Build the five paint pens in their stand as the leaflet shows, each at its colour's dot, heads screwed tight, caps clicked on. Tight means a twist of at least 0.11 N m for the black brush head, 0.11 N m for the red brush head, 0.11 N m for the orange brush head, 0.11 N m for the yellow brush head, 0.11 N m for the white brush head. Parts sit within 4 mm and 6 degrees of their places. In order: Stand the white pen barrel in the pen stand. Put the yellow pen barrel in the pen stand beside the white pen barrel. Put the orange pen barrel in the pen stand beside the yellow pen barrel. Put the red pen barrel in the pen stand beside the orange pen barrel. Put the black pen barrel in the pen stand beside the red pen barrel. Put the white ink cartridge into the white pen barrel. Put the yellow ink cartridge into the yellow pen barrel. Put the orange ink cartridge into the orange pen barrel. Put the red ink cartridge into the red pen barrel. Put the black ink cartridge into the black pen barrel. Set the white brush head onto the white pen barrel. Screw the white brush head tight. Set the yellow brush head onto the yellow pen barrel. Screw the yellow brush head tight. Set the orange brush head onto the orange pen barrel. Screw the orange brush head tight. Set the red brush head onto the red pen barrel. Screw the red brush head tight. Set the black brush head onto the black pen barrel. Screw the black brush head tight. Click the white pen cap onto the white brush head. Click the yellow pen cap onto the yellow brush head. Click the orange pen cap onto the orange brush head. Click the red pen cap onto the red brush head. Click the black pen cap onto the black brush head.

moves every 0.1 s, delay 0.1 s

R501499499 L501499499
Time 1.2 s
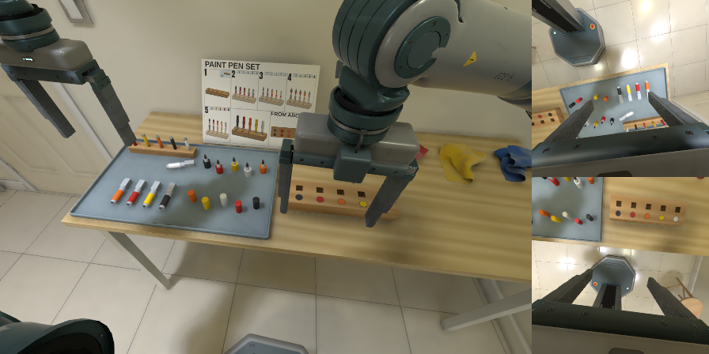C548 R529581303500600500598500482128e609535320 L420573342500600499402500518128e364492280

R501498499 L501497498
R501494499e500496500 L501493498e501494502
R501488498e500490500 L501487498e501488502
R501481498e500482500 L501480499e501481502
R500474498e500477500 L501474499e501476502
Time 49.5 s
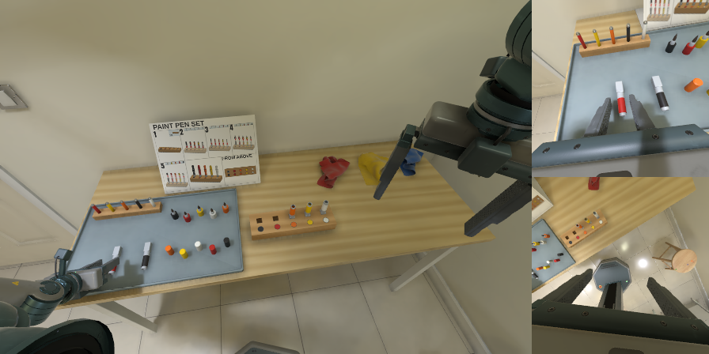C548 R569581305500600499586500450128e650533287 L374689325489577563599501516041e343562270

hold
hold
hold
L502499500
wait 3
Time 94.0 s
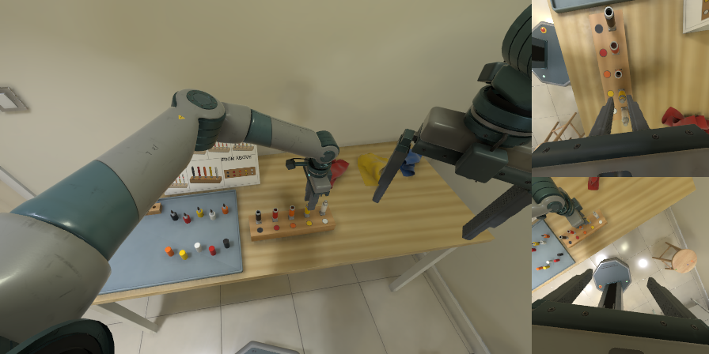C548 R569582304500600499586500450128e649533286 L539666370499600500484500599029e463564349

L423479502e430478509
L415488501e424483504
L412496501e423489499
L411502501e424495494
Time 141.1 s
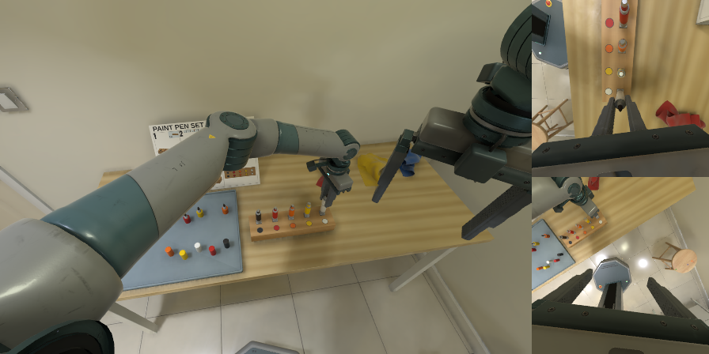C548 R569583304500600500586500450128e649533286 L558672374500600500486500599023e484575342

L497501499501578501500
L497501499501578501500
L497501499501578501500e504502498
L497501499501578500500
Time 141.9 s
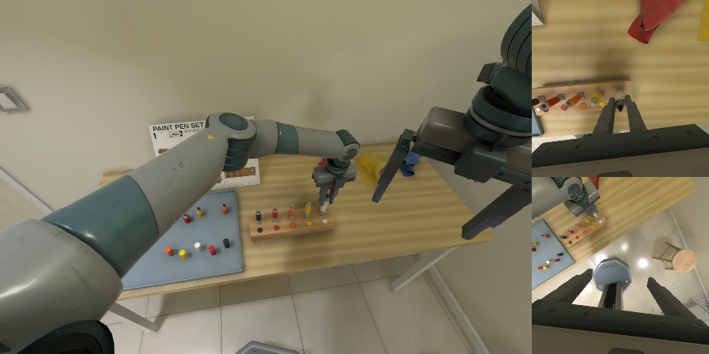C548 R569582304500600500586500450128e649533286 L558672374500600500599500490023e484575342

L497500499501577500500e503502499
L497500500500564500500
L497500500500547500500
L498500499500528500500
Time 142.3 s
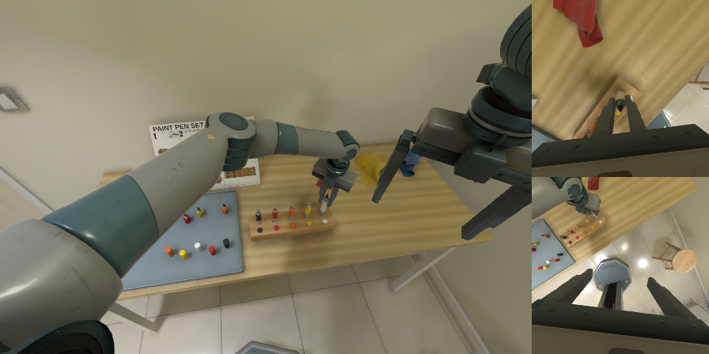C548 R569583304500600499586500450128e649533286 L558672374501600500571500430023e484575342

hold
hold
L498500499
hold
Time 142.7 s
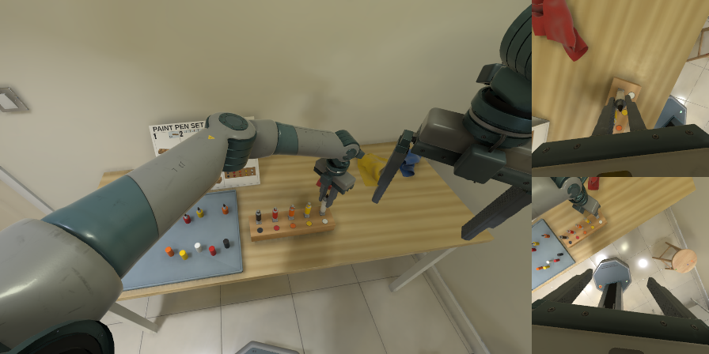C548 R569583304500600499586500450128e649533286 L558672374501600500558500419023e484575342

hold
L498500499501499500514
L498500499500494501510
L499500499500475501500
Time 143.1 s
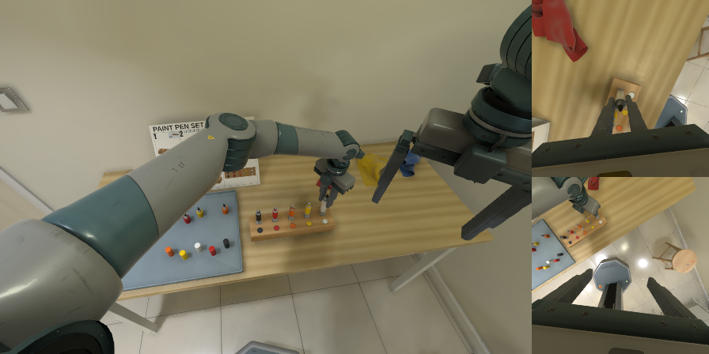C548 R569583304500600499586500450128e649533286 L557672374501600500559500419033e484575342

L500498498500453500500e504500498
L500498498500436500500
L499498499501427500500e504499499
L499499499500424500500
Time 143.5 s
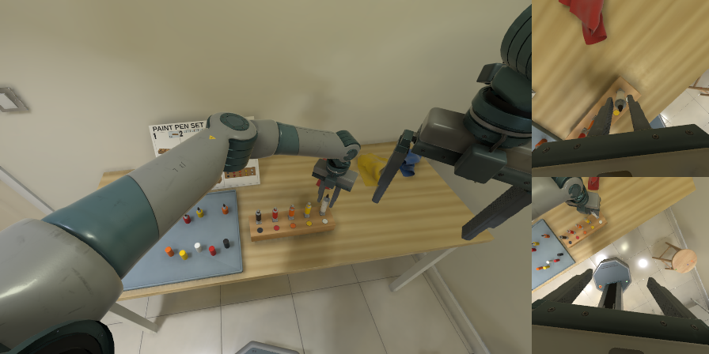C548 R569583304500600500586500450128e649533286 L558672374500600500594500466033e484575342

L499499499500423500500
L499499498500423500500e504501498
L498499498500422500500
L498499499500422500500
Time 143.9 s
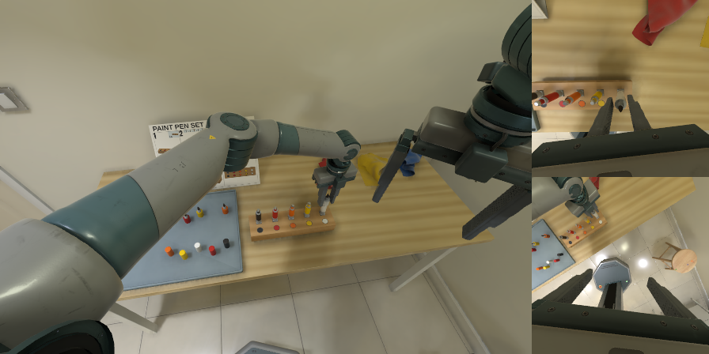C548 R569582304500600499586500450128e649533286 L558672374500600500588500548033e484574342

L498499499500422500500e503501498
L498499499500423500500
L498498499500423500500
L498498499500423500500e505501499
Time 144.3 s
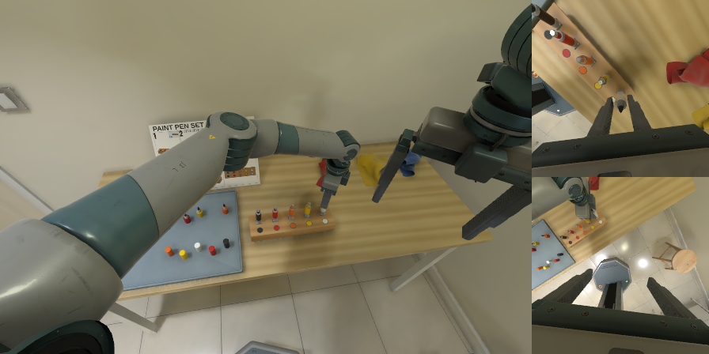C548 R569582304500600499586500450128e649533286 L558672374500600500522500598033e484575342

L498499499500423500500
L498499499500423500500
L499499498500422500500e505501498
L499499499500422500500
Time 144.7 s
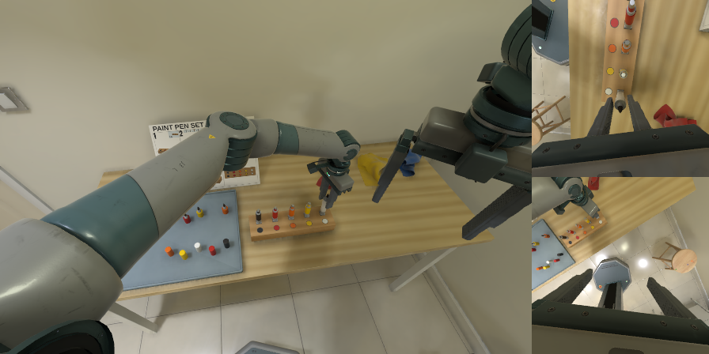C548 R569582304500600499586500450128e649533286 L557672374500600500441500581033e484575342

L499499499500422500500
L499499499500423500500e505501498
L498499499500423500500
L498498499500423500500
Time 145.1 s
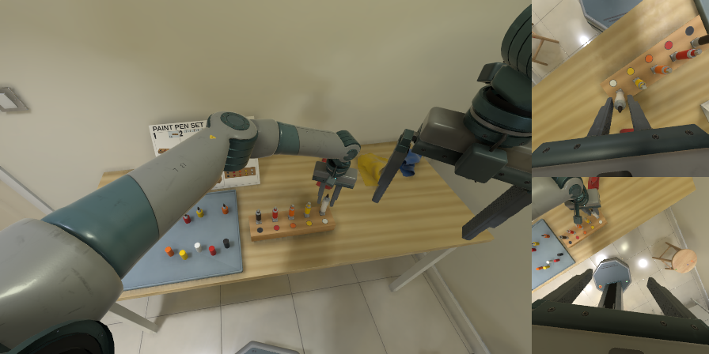C548 R569582304500600499586500450128e649533286 L558672374500600500400500498033e484574342

L498498499500423500500e502501498
L498498498500423500500
L498499498500427500500
L499499498500433500500e504501498
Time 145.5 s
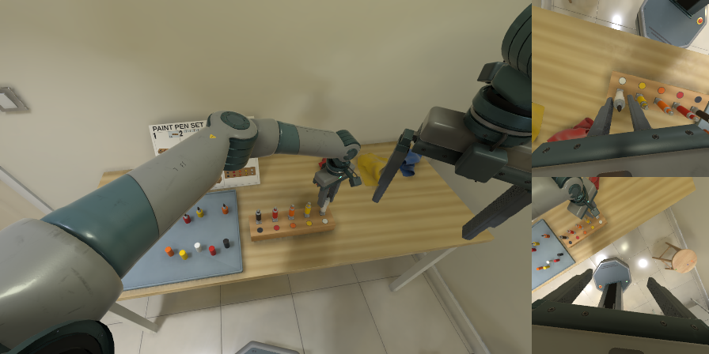C548 R569582304500600499586500450128e649533286 L558672374500600499427500432033e484574342

L499499499500452500500
L499498499501473500484
L499498499
L499499499501501499500
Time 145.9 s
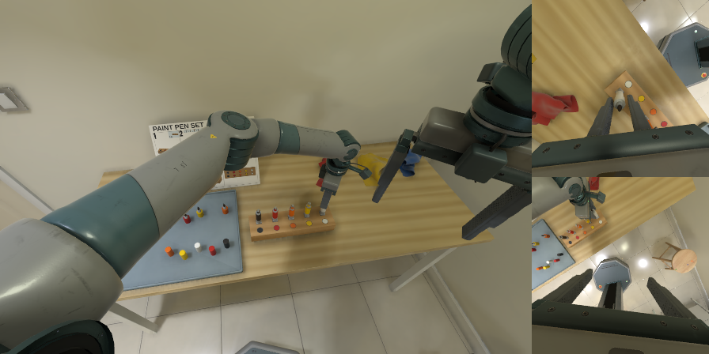C548 R569582304500600499586500450128e649533286 L558672374500600500461500408033e485574342

L499499499500522499500
L499499499500545499500
L499499499500563500500e506503498
L499499499500572500500
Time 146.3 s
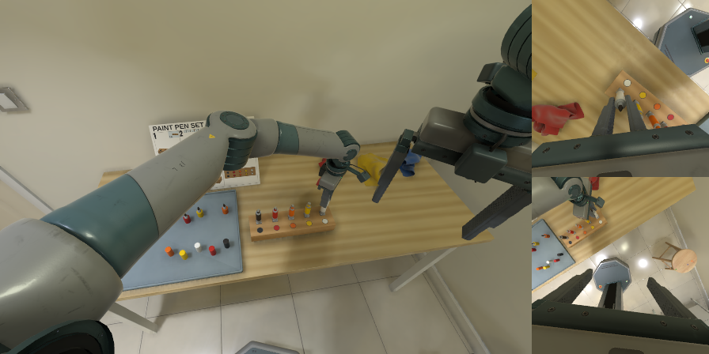C548 R569582304500600499586500450128e649533286 L558672374500600500423500436023e484574342

L499499498500576500500
L499499498500577500500e504502498
L499499498499577500500
L499499498499577500500
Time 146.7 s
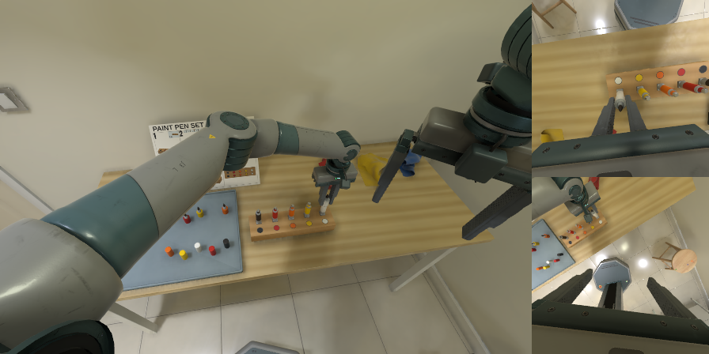C548 R569583304500600499586500450128e649533286 L558672374500600500400500504023e484574342

L499499498499578500500e505503497
L499499498500578500500
L499499497500578500500
L499499497500577501500e504502497
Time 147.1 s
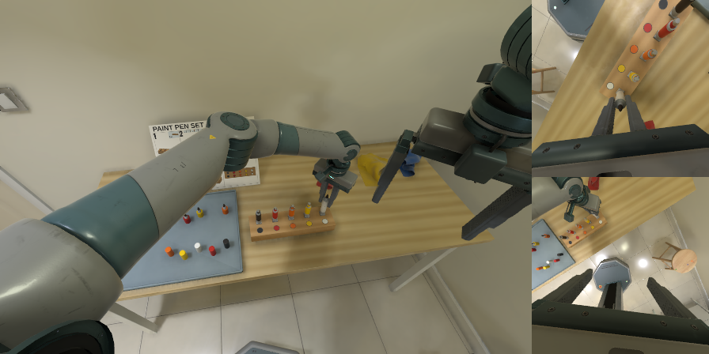C548 R569583304500600499586500450128e649533286 L558672374500600500438500578023e484575342

L498499497500577501500
L498499498499577501500
L498499499499578501500e506502497
L498499499499578500500
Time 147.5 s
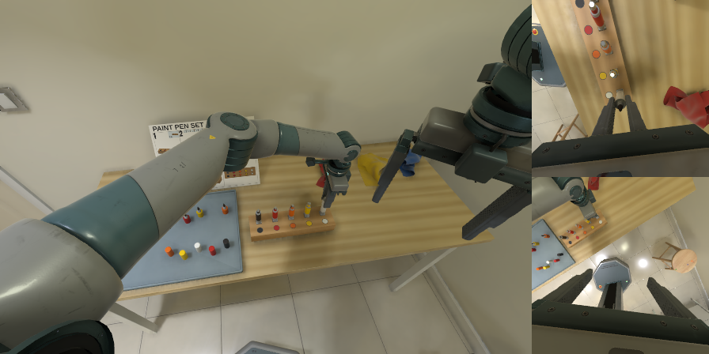C548 R569582304500600499586500450128e649533286 L558672374499600500517500598023e484575342

L497499499500578500500
L497499499500577500500e502501498
L497499499500577500500
L497499499500577500500
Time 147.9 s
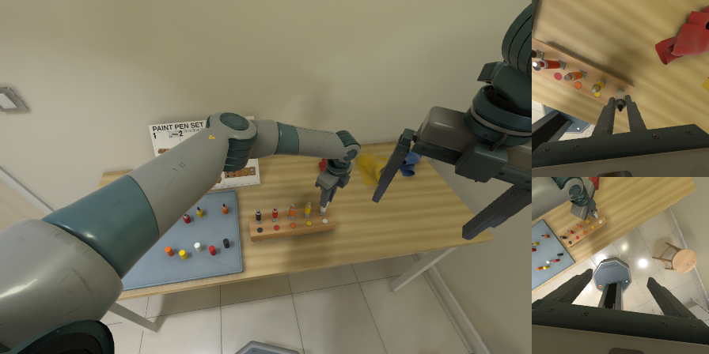C548 R569582304500600500586500450128e649533286 L558672374500600500586500552023e484575342

L498499500500578501500e506502497
L498499500501578501500
L498499500501577500500
L498499499501574500500e504501498
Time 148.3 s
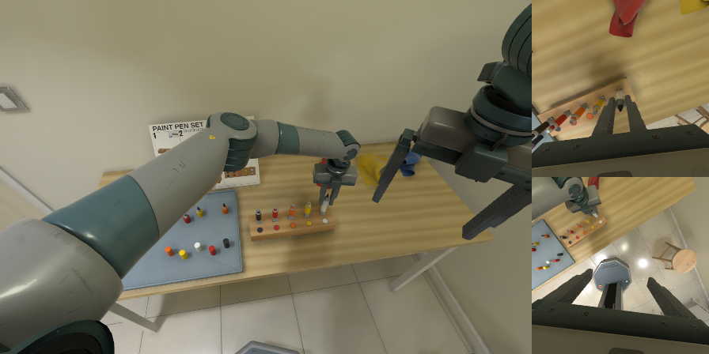C548 R569582304500600500586500450128e649533286 L558672374500600500592500460023e484575342

L498499499500568500500
L498499499501550500500
L499499499501529500500
hold
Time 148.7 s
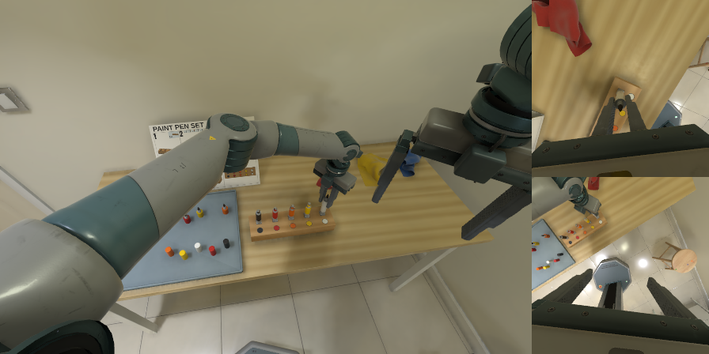C548 R569583304500600499586500450128e649533286 L558673374501600500561500421023e484575342

L499499500500505500500
hold
hold
hold
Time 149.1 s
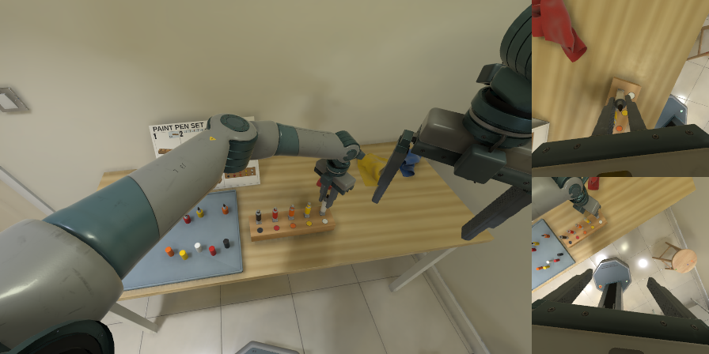C548 R569583304500600499586500450128e649533286 L558673374501600500557499418023e484576342

L499499499501499500514
L499499499501494500510
L498499499501475500500
L498499499500453500500e504500499
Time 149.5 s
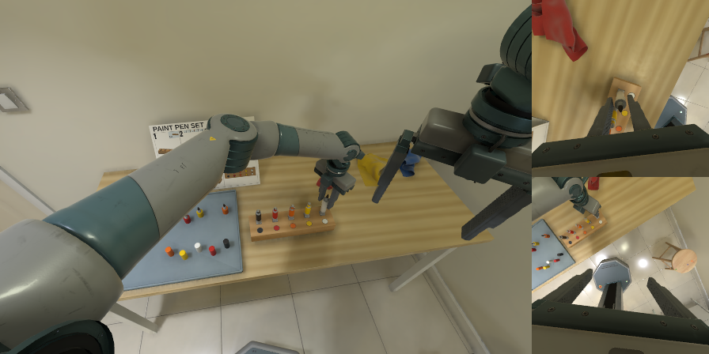C548 R569583304500600499586500450128e649533286 L558673374500600501568500427033e484576341

L498499498500435500500
L498499498500427500500
L498499498500424500500e504501499
L498499499500423500500
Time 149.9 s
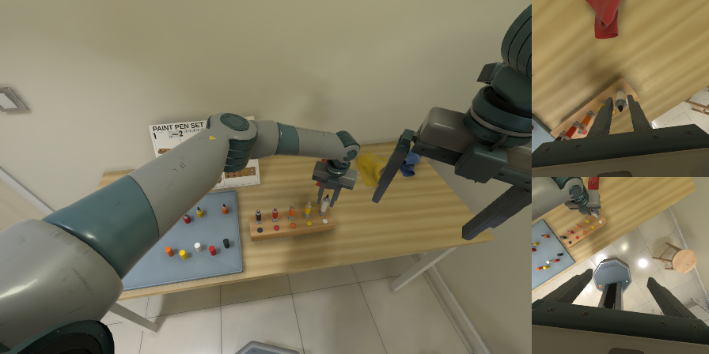C548 R569582304500600500586500450128e649533286 L558673374500600500599500486033e484575342

L498498500500423500500
L499498499500423500500e505501498
L499499499500422500500
L499499499500422500500
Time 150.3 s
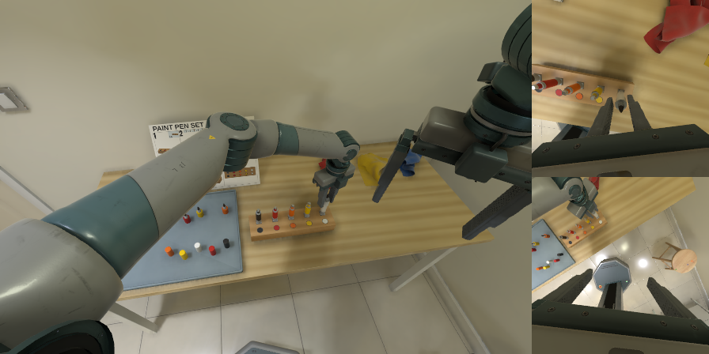C548 R569582304500600500586500450128e649533286 L558672374500600500576500565033e484575342

L499499499500422500500e506502498
L499499499500423500500
L499498499500423500500
L499498498500423500500e504501498
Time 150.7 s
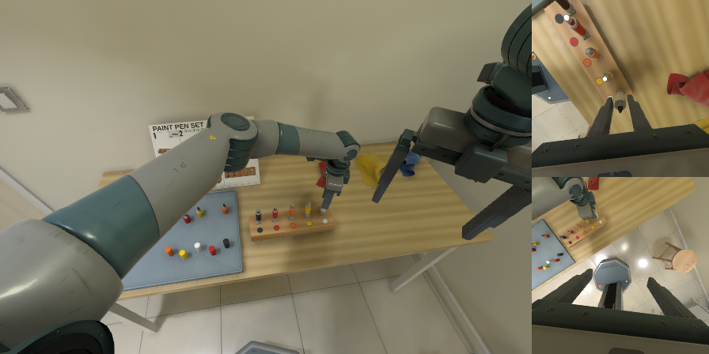C548 R569582304500600499586500450128e649533286 L558672374500600500501500600033e484575342

L498498498500423500500
L498499499500422500500
L498499499500422500500e504501498
L498499499500422500500
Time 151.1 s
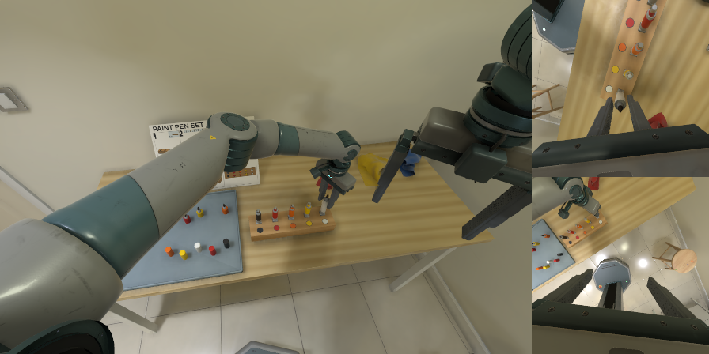C548 R569582304500600499586500450128e649533286 L558673374500600500425500566033e484575342

L499499499500423500500
L499499498500423500500e504501498
L499499498500424500500
L499498499500432500500
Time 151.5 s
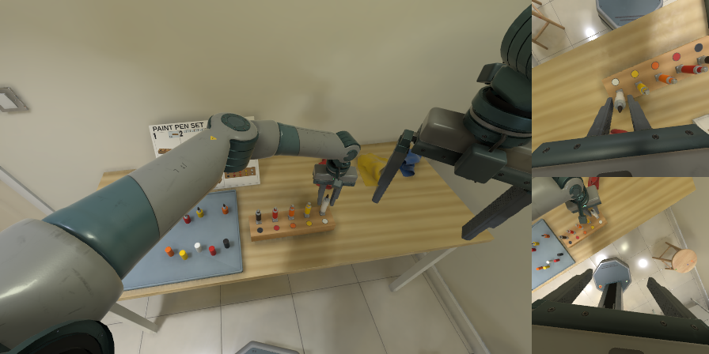C548 R569582304500600499586500450128e649533286 L558673374500600500401500488033e485575342

L499498498500443500500
L499499499500462500500
L498499499500479500484
L499499499500492499500
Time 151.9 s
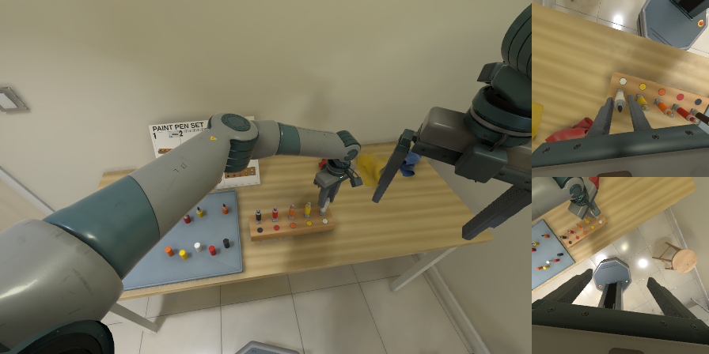C548 R569582304500600499586500450128e649533286 L558673374500600499419499442032e485575341

L499498499500503499500e502498499
L499498499500525499500e503498499
L499498499500548500500
L499498498500565500500
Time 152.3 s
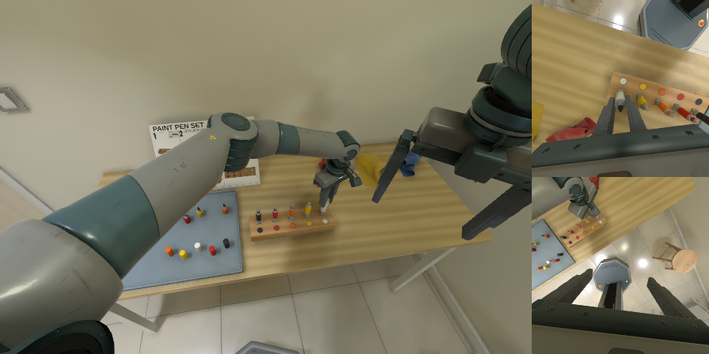C548 R569583304500600499586500450128e649533286 L558673374500600499409500458023e485575342

L499499498500573500500e502502497
L499499498500576500500
L499499498500577500500
L499499498500577500500e503502498
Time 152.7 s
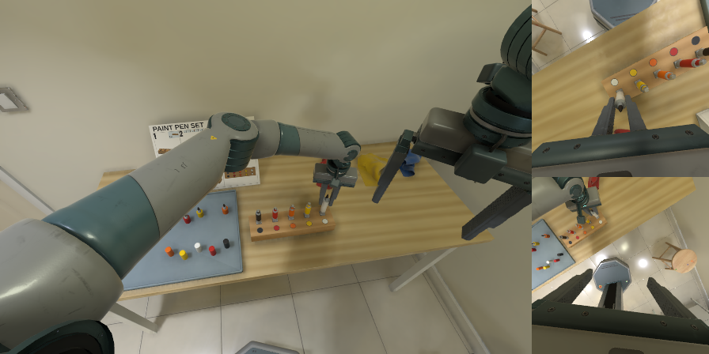C548 R569583304500600499586500450128e649533286 L558673374500600500407500537023e485575341

L498499499499577500500
L498500499499577500500
L498500498499577500500e503502498
L498500498500578500500
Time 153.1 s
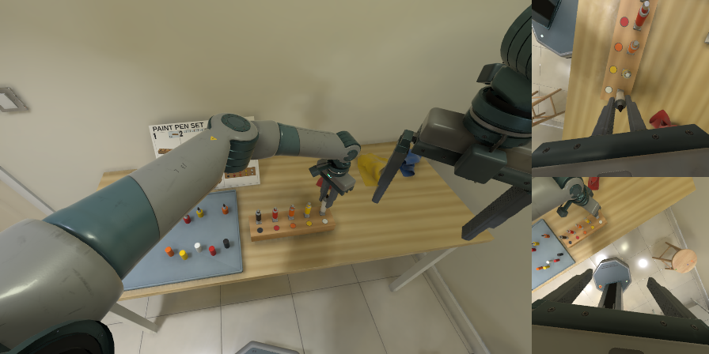C548 R569583304500600499586500450128e649533286 L558673374500600500477500597023e485575341

L498499498500578500500
L498499498500578500500e505502499
L498499498500577500500
L498499498500577500500
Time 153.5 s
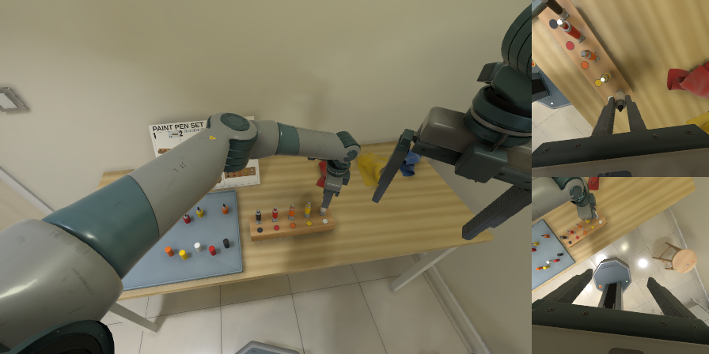C548 R569582304500600499586500450128e649533286 L558673374500600501549500587023e484575342

L498499499500577501500e505503497
L498499499500578501500
L498499499500578501500
L498499499500577501500e504502497
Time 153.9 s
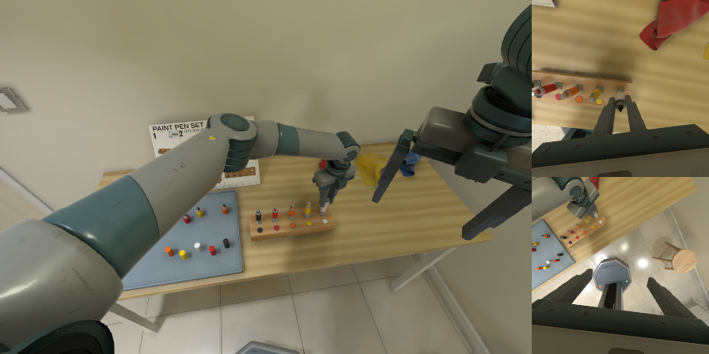C548 R569582304500600499586500450128e649533286 L558673374500600501598500520023e484575342

L498499499500577500500
L498499499500576500500e506500499
L498499499500568500500
L498498499500556501500
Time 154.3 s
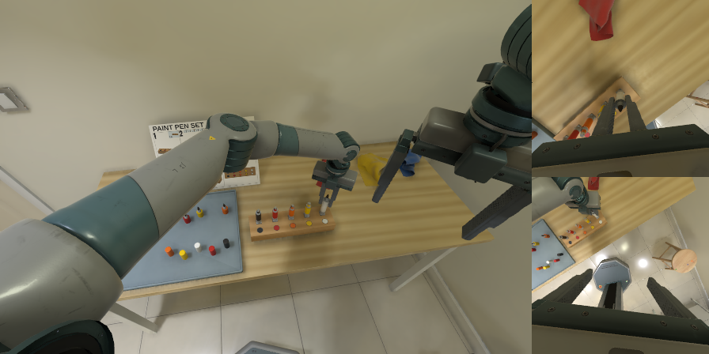C548 R569582304500600499586500450128e649533286 L558673374501600501582500442023e484575342

L498498499500537501500
hold
L498498499500509500500
hold
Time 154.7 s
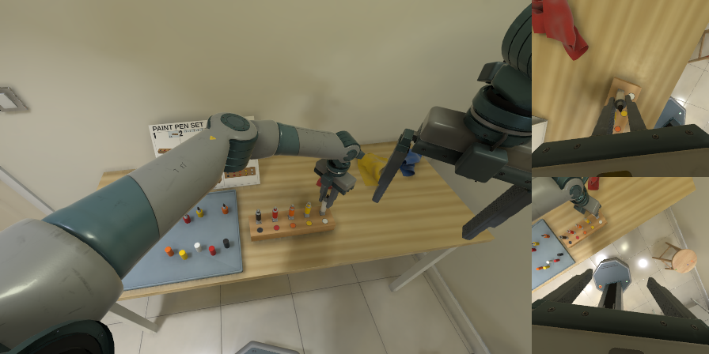C548 R569582304500600499586500450128e649533286 L558673374500600500559500419023e484575342

hold
hold
L498499499500499501514
L498499499500494501510
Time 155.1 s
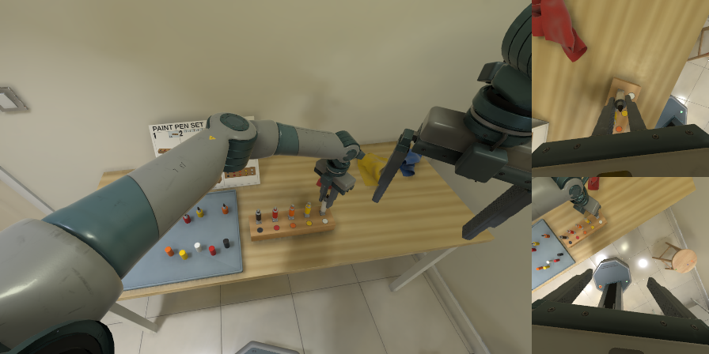C548 R569582304500600500586500450128e649533286 L558673374500600500559500419038e484575342

L498499499500474500500
L498499498500452500500e504500499
L498499498501435500500
L498499499501427500500
